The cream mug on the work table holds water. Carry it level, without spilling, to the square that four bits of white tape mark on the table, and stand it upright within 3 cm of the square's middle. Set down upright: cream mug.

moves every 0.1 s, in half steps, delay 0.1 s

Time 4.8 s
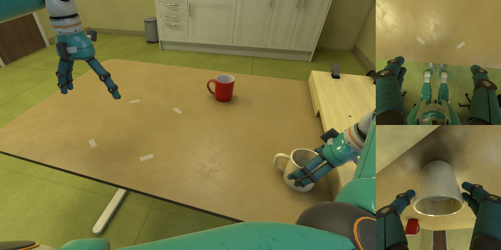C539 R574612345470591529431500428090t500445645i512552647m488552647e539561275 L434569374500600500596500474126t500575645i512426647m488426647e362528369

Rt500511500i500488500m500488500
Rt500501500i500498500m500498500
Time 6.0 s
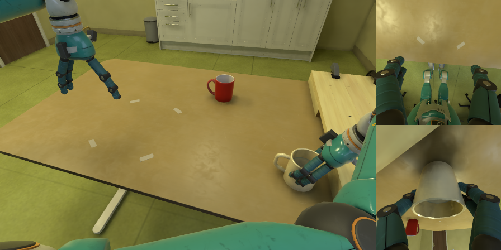C539 R574613346470591529431500428071t500455645i512543646m488542646e539562276 L434569374500600500596500474126t500575645i512426647m488426647e362528369

R500486500
R500474500t500536492
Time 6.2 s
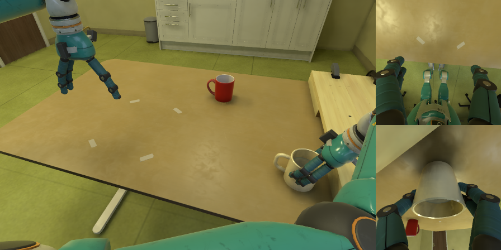C539 R574613345470591529431500428071t500455645i512543646m488542646e539562276 L434569374500600500596500474126t500575645i512426647m488426647e362528369

R500464498
R500458498
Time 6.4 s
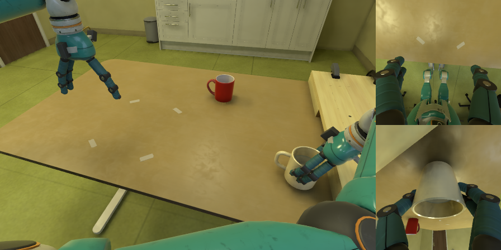C539 R574610345470591529431500428071t500455645i512543646m488542646e539561275 L434569374500600500596500474126t500575645i512426647m488426647e362528369

R502462500
R500474500
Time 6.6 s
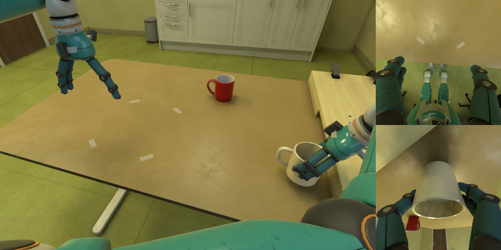C539 R574606345470591529431500428071t500455645i512543646m488542646e540559275 L434569374500600500596500474126t500575645i512426647m488426647e362528369

R500482500
hold
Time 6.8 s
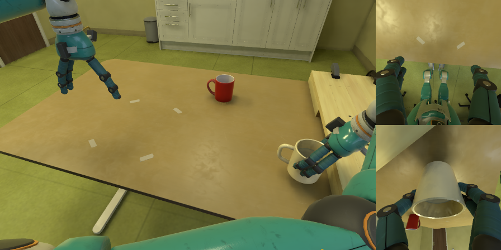C539 R574604345470591529431500428071t500455645i512543646m488542646e540558275 L434569374500600500596500474126t500575645i512426647m488426647e362528369

hold
R500498498
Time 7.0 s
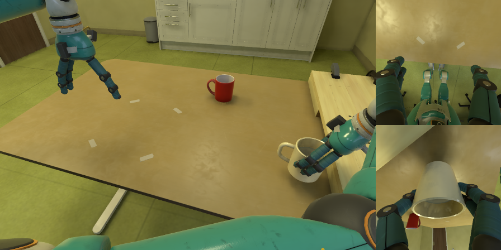C539 R574603345470591529431500428071t500455645i512543646m488542646e540557275 L434569374500600500596500474126t500575645i512426647m488426647e362528369

hold
R500496500
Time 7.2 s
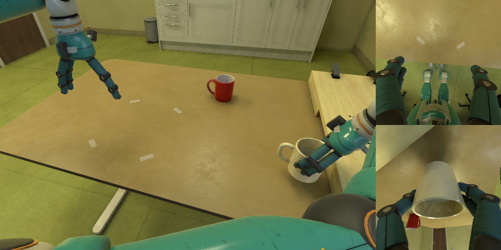C539 R574603345470591529431500428071t500455645i512543646m488542646e540557275 L434569374500600500596500474126t500575645i512426647m488426647e362528369

R493496505
R482498509500498500500
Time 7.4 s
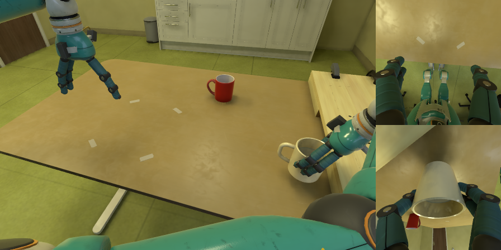C539 R574603346470591529431500428071t500455645i512543646m488542646e540557275 L434569374500600500596500474126t500575645i512426647m488426647e362528369

R469498517
R453496522500498500500
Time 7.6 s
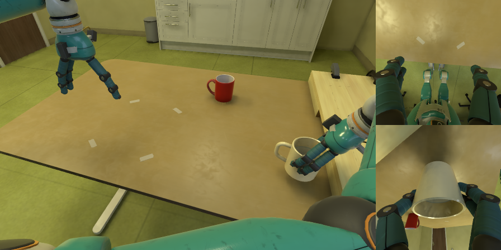C539 R572603347470591529432500427071t500455645i512543646m488542646e540557275 L434569374500600500596500474126t500575645i512426647m488426647e362528369

R438496530500496500500e500518490
R427496536500494500500e497520495
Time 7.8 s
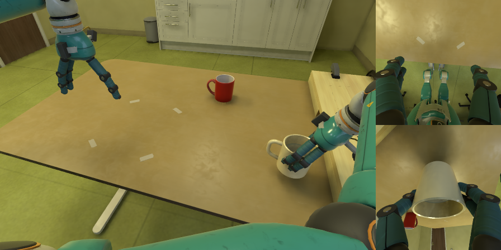C539 R566603350470591528432500427071t500455645i512543646m488542646e540558273 L434569374500600500596500474126t500575645i512426647m488426647e362528369

R418496543500494502500
R413494548502494502500
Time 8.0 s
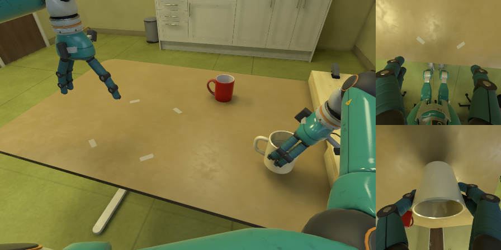C539 R558603354469591528434500425071t500455645i512543646m488542646e540561273 L434569374500600500596500474126t500575645i512426647m488426647e362528369

R411496547
R411496545500494500500
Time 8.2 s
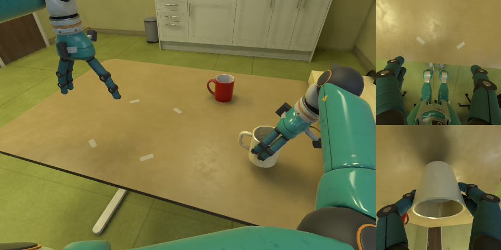C539 R548603359468591527435500424071t500455645i512543646m488542646e539562274 L434569374500600500596500474126t500575645i512426647m488426647e362528369

R411496545500494500500
R413494548500494500500
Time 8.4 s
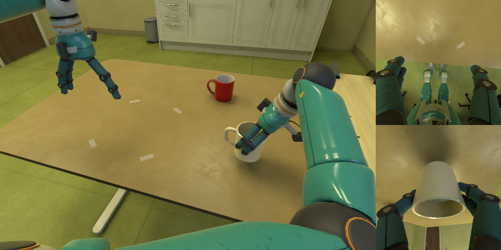C539 R538603364468591526437500422071t500455645i512543646m488542646e538564277 L434569374500600500596500474126t500575645i512426647m488426647e362528369

R413496548500494500500
R410496549502494502500
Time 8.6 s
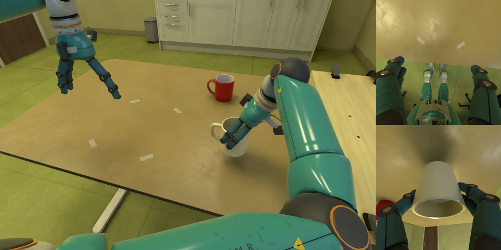C539 R528603369467591525439500421071t500455645i512543646m488542646e537565281 L434569374500600500596500474126t500575645i512426647m488426647e362528369

R408498549502494502500
R408498551500494500500
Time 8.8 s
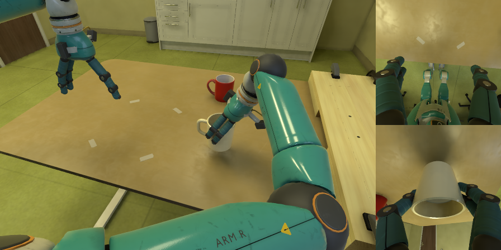C539 R518603375466591525440500420071t500455645i512543646m488542646e535567286 L434569374500600500596500474126t500575645i512426647m488426647e362528369

R408496551500494500500
R408494551
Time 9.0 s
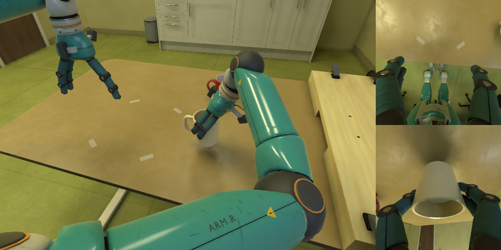C539 R508603380466591524442500418071t500455645i512543646m488542646e532568292 L434569374500600500596500474126t500575645i512426647m488426647e362528369

R410494549502496500500
R409494547502494500500
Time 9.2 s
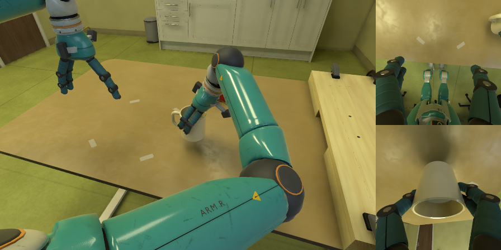C539 R498603386466591524443500418071t500455645i512543646m488542646e528569298 L434569374500600500596500474126t500575645i512426647m488426647e362528369

R411496547500494500500e449510562
R410498551500494500500e442508563
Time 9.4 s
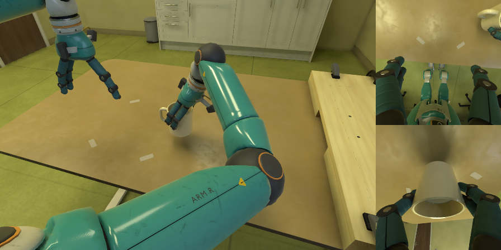C539 R488602391465591523445500416071t500455645i512543646m488542646e524570305 L434569374500600500596500474126t500575645i512426647m488426647e362528369

R412502550500494500500
R413506546500494500500
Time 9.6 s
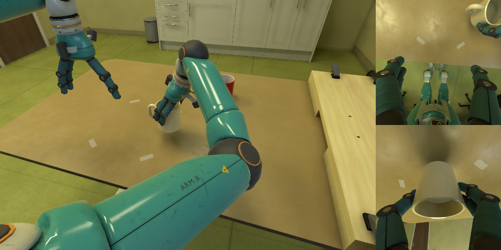C539 R478603397464591522447500415070t500455645i512543646m488542646e517571312 L434569374500600500596500474126t500575645i512426647m488426647e362528369

R419508543502496500500
R426512540502496500500
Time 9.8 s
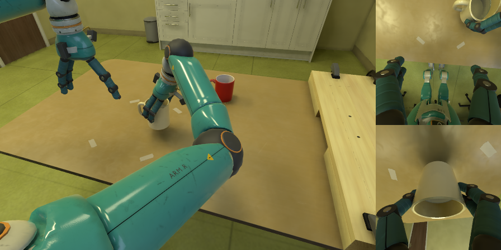C539 R469604401464591521449500414070t500455645i512543646m488542646e511571318 L434569374500600500596500474126t500575645i512426647m488426647e362528369

R438518532500496500500
R447522527500496500500
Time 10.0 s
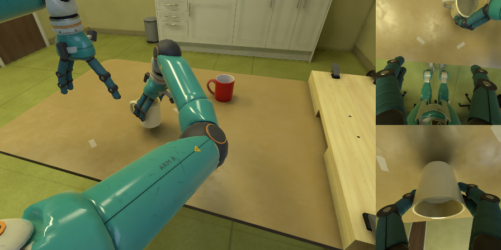C539 R461606405464591521451500413070t500455645i512543646m488542646e505570323 L434569374500600500596500474126t500575645i512426647m488426647e362528369

R460522519
R471522515
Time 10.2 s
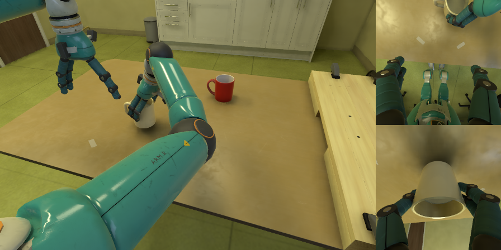C539 R455609408463591520452500412070t500455645i512543646m488542646e500570326 L434569374500600500596500474126t500575645i512426647m488426647e362528369

R484518509
R491512505
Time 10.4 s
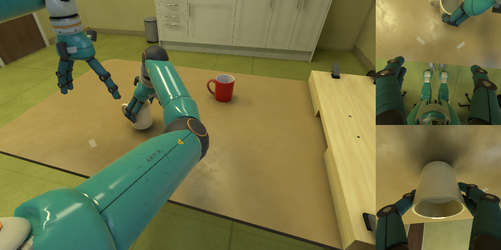C539 R453611410463591520452500412070t500455645i512543646m488542646e496571327 L434569374500600500596500474126t500575645i512426647m488426647e362528369

R496508499
hold
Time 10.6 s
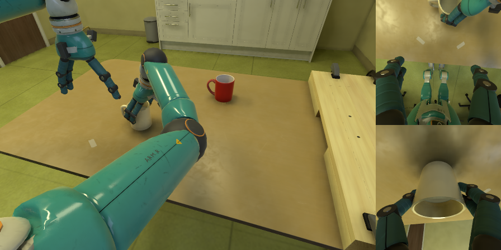C539 R452613410463591520452500412070t500455645i512543646m488542646e495572328 L434569374500600500596500474126t500575645i512426647m488426647e362528369

R502500498
hold
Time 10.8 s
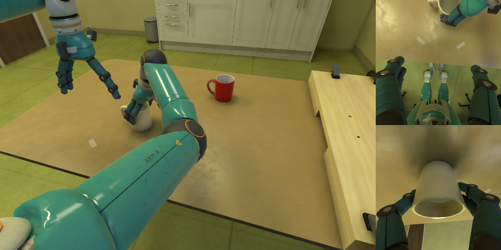C539 R452613410463591520452500412070t500455645i512543646m488542646e495572328 L434569374500600500596500474126t500575645i512426647m488426647e362528369

hold
R500500500t500527495i500476496m500477496
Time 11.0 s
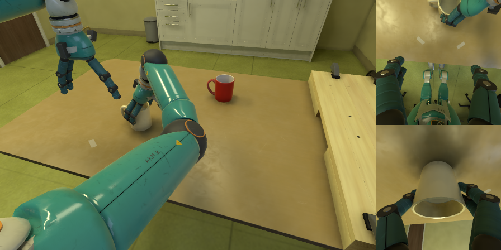C539 R452613410463591520452500412070t500455645i512543646m488542646e495572327 L434569374500600500596500474126t500575645i512426647m488426647e362528369

Rt500509500i500492500m500492500
R500500500t500499500i500501500m500501500
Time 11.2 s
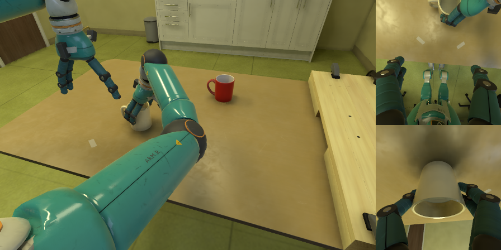C539 R452613410463591520452500413071t500455645i512543646m488542646e495572328 L434569374500600500596500474126t500575645i512426647m488426647e362528369

Rt500498500i500502500m500502500
Rt500497500i500503500m500503500
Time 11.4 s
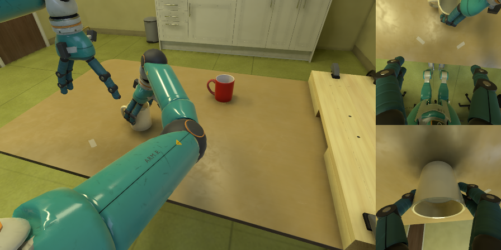C539 R452613410463591520452500413074t500453645i512545646m488543647e495572328 L434569374500600500596500474126t500575645i512426647m488426647e362528369

Rt500497500i500504500m500504500
Rt500494500i500507500m500508500
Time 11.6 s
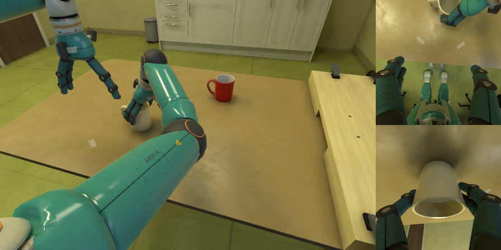C539 R452613410463591520452500412077t500451645i512546646m488545647e495572328 L434569374500600500596500474126t500575645i512426647m488426647e362528369

Rt500496500i500505500m500506500
Rt500498500
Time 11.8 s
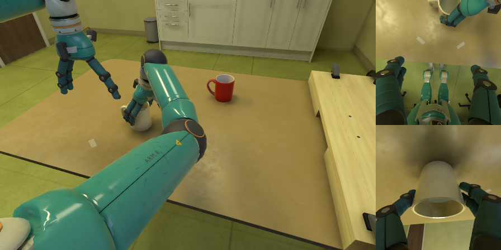C539 R452613410463591520452500412084t500448645i512550647m488549647e495572328 L434569374500600500596500474126t500575645i512426647m488426647e362528369

hold
Rt500498500i500503500m500503500
R502494498t500489500i500511500m500511500
R504486499t500482500i500517500m500518500
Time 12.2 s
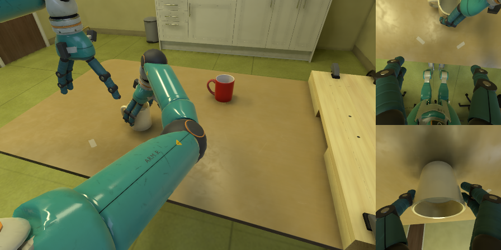C539 R452613410463591520452500412088t500447645i512552647m488552647e495572328 L434569374500600500596500474126t500575645i512426647m488426647e362528369

R507470497t500487501i500516500m500517500
R509454495
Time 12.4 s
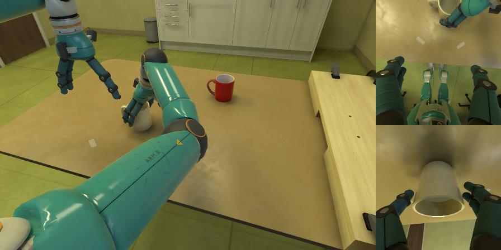C539 R452612410463591520452500412106t500438646i512561647m488561647e496572327 L434569374500600500596500474126t500575645i512426647m488426647e362528369

R510436492500498500500t500496500i500504500
R512424490
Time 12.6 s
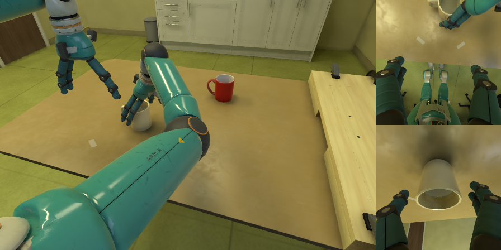C539 R453607409463591520452500413122t500431646i512570647m488571647e497569328 L434569374500600500596500474126t500575645i512426647m488426647e362528369

R512424490
R514430490
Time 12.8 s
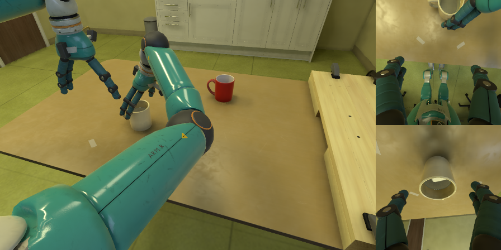C539 R455599408463591520452500412125t500429646i512571647m488572647e499566328 L434569374500600500596500474126t500575645i512426647m488426647e362528369

R511446494
R507466497
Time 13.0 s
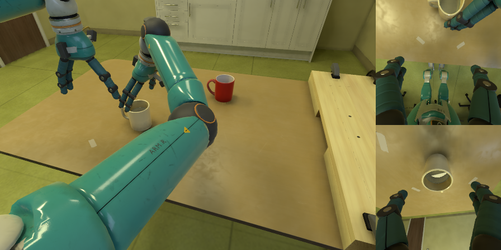C539 R456591407463591520452500412126t500428646i512571647m488572647e500562328 L434569374500600500596500474126t500575645i512426647m488426647e362528369

R502484498
hold
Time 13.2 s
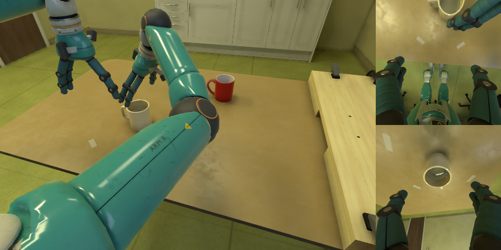C539 R457587407463591520452500412126t500428646i512571647m488572647e501560328 L434569374500600500596500474126t500575645i512426647m488426647e362528369

hold
hold
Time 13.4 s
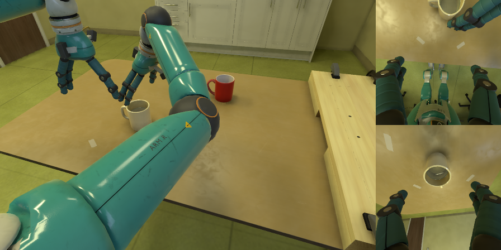C539 R457586407463591520452500412126t500428646i512571647m488572647e501559328 L434569374500600500596500474126t500575645i512426647m488426647e362528369

hold
hold
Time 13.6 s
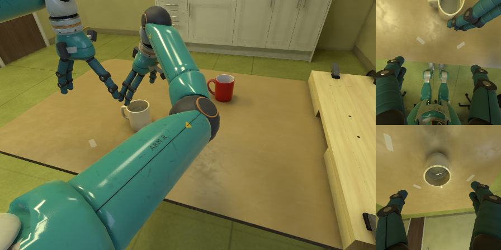C539 R457586407463591520452500412126t500428646i512571647m488572647e501559328 L434569374500600500596500474126t500575645i512426647m488426647e362528369

hold
hold
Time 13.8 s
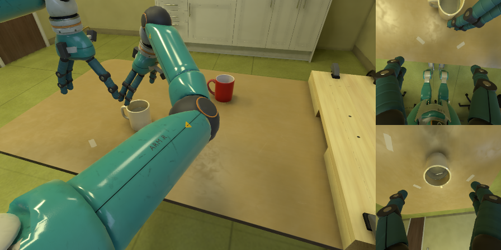C539 R457586407463591520452500412126t500428646i512571647m488572647e501559328 L434569374500600500596500474126t500575645i512426647m488426647e362528369

hold
hold
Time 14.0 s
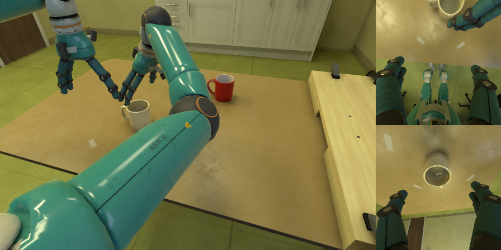C539 R457586407463591520452500412126t500428646i512571647m488572647e501559328 L434569374500600500596500474126t500575645i512426647m488426647e362528369

done
